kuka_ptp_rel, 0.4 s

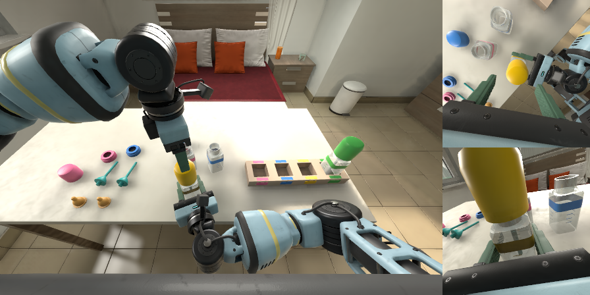R joints 75 9 -99 110 -35 -82 -93, 445 104 59, 91 37 -17, 37 -93 0, 51. L joints 121 30 -77 112 98 -102 17, 434 100 222, 0 0 -100, -91 -41 0, 76. Torso joints 390. Base. Head 0 49. Camera 199 0 510, 66 0 -75, 0 -100 0

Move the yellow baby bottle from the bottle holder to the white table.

R: PTP_REL {A1 -0.36, A2 0.00, A3 -0.27, A4 -0.85, A5 -0.53, A6 0.54, A7 0.62}
R: GRIP(40.2)
